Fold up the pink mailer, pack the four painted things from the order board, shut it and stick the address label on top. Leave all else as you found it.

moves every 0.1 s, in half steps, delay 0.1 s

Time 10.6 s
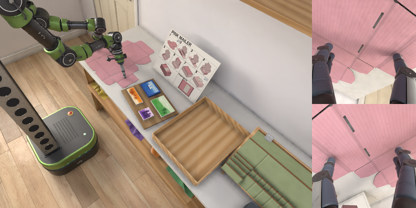C553 R451760528506597523475479594126t500425646i512574647m488574647e386684468 L414760573524597501413521544126t500575645i512426647m488426647e335680540

R444504507 L446504510
R425504513 L425504515
R410504518 L410506518
R406502518t500502501 L406506520
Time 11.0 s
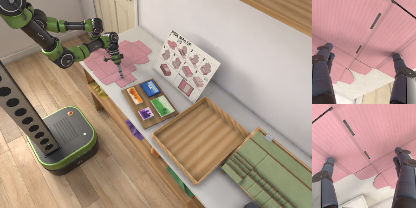C553 R445761529507597523475480595126t500424645i512574647m488574647e383685467 L408761574523597501413520544126t500575646i512426647m488426647e329683539

R421502514 L418506518
R440500509t500503501 L437506512
R465500505 L463504506
R481496503t500503501 L480500501t500501500
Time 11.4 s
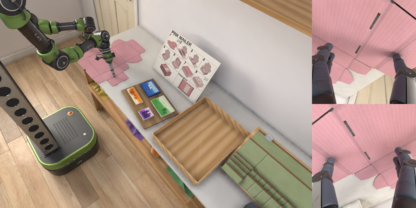C553 R431761532507597522474480595126t500424645i512574647m488574647e377687464 L395761577523597502413520544126t500575646i512426647m488426647e317687537

R492486501 L490490498
R496472501 L494476497
R498456500 L496458497
R498448500t500499500 L498448498t500499500
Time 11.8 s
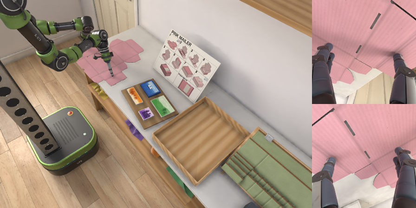C553 R429760532507597523475480595126t500426646i512574647m488574647e376687463 L393760577523597501413520544126t500576645i512426647m488426647e315687537

R498460500 L498458498
hold
R498492500
hold
